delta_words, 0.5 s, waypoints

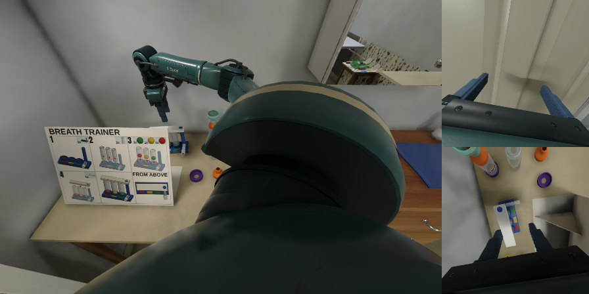R -220 399 571, 5 100 0, 9 0 -100, 56. L -460 25 -377, -98 7 16, 17 0 99, 110. Base. Head -65 46. Camera 634, 0 72 70, 100 0 0

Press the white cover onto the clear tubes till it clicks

done
